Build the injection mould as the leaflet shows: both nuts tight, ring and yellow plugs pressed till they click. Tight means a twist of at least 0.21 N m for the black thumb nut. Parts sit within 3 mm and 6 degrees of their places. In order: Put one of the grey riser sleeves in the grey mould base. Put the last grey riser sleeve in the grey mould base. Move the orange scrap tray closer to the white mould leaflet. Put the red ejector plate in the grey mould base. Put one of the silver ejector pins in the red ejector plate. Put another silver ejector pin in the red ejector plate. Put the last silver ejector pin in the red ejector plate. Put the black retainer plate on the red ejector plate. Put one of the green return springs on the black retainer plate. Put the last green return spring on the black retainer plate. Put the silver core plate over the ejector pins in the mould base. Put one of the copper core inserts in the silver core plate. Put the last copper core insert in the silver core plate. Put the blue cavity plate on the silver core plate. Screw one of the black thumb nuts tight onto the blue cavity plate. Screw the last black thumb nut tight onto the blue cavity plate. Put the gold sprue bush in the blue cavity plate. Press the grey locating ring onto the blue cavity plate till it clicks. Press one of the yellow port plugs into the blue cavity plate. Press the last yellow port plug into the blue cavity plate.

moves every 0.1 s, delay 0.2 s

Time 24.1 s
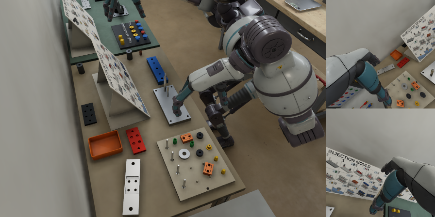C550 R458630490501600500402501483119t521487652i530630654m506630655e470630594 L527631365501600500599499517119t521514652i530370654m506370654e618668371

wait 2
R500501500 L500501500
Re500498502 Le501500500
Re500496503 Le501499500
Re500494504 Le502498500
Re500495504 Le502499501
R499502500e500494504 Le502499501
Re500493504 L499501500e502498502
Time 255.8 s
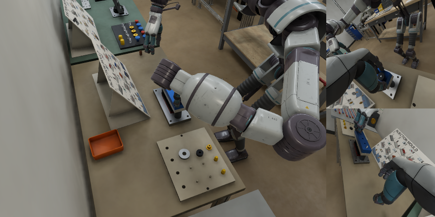C550 R487688517500600500458500409067t521514653i533602655m509602654e531642650 L517687422502600498489498401037t522471654i534413655m509414654e605646345

L501499500501449502500
L501499500501454502500
L501499501501457502500
L500499500501459502500
L500499501500460502500
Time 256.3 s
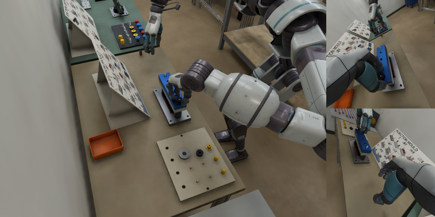C550 R487688518500600500458500409067t521514653i533602655m509602654e531642650 L517687422502600499569498428036t521470654i534413655m509414654e626639341

L500500501500460501500
L500500501500459501500
L500499501500458501500e486502501
L500498501499465502500
L499498500499480502500
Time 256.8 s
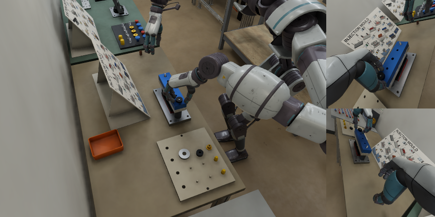C550 R487688517500600500458500409067t521514653i533602655m509602654e531642650 L518688422502600501599498489036t521470654i534414655m509414654e627639340

hold
hold
hold
hold
L500500501
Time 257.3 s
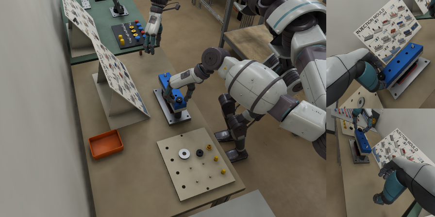C550 R487688517500600500458500409067t521514653i533602655m509602654e531642650 L517687422500600500600500506036t521470654i534414655m509414654e624639341

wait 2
Lt500498500i500501500m500501500
L501500501500500499500t500495500i500505500m500505500
Lt500494500
Lt500494500i500505500m500505500
Lt500495500i500505500m500505500
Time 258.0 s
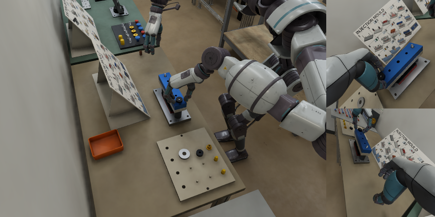C550 R487688517500600500458500409067t521514653i533602655m509602654e531642650 L518687422501600500600499506031t521467654i534416655m509417655e623639341

Lt500495500i500505500m500501500
Lt500500499i500505500
Li500505500
Lt501486496i499506498m500508497
L500500500500502500500t502473492i498511496m499514495
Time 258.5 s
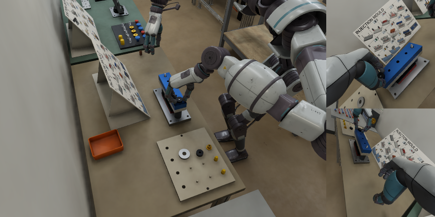C550 R487688518500600500458500409067t521514653i533602655m509602654e531642650 L518687422501600500600499506023t522463654i534422655m509419655e623639341

L501500500500514500500t502472492i498511496
L500500499500528500500
L500500499501536500500t502473491i498512496m499513495
L499500499501536501500t499471489i497516494m500514494
L499500499501524501500t497468487i497517494m500515494
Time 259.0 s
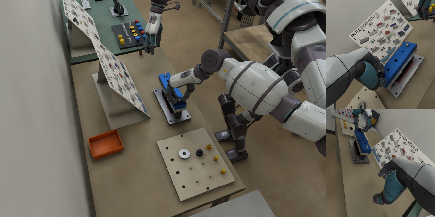C550 R487688517500600500458500409067t521514653i533602655m509602654e531642650 L518687422502600499598498482018t526460653i534422655m508422654e628638340

Lt495467486i497517493m500516493
Lt493467486m500515493
Lt492468486
hold
L498500500500509500500t491468486
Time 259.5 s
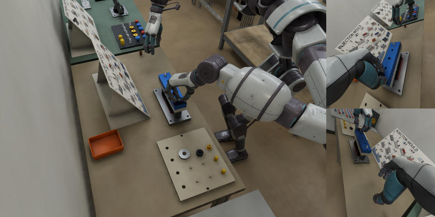C550 R487688518500600500458500409067t521514653i533602655m509602654e531642650 L518687422501600500590499456015t530458653i535424654m507423654e630637340

L498500500500523500500
L498500500501526500500t489468486
L498500501501516500500
Lt486468486m501512494
L500499502500502500500
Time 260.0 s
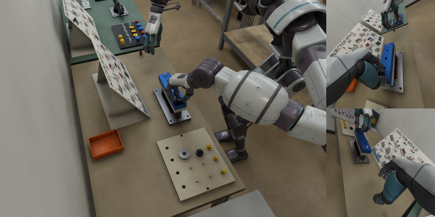C550 R487688517500600500458500409067t521514653i533602655m509602654e531642650 L518687422501600500576499435015t529459653i535422654m507425653e629638340

Lt487468486m501511495
hold
Lt496476492i497514496m501508497
Lt497491498i499505499m500503499
L499499503t501500500i500499500m500499500
hold
Lt500500499i500499500m500498500
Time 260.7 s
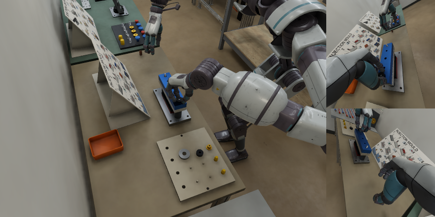C550 R487688517500600500458500409067t521514653i533602655m509602654e531642650 L517687422501600500576499435017t528461654i535422655m507425653e629638340

Lt500499499i500499500
Lt500501499i500497500m500496500
Lt498506499i500493500m501492500
Lt495508499i499492500m502488500
Lt494508500i499495500m502492501
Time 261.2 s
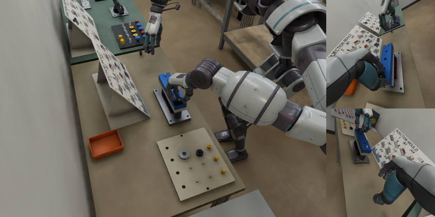C550 R487688518500600500458500409067t521514653i533602655m509602654e531642650 L517687422501600500575500434026t528465653i535418654m507420653e628638340

Lt495503501m501497501
L501489499
L501477497
L506476483500501500500
L513487465500502500500
